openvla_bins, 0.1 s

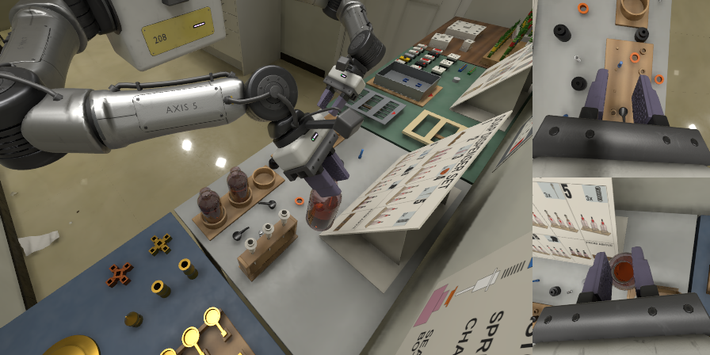R 110 7 404, 62 72 30, -53 67 -52, 27. L 179 -202 700, -52 81 28, -64 -59 50, 32. Base. Camera 608, -3 -63 -78

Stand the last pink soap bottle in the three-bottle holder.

120 113 134 128 128 128 1 128 128 128 128 128 128 88 128 128 128
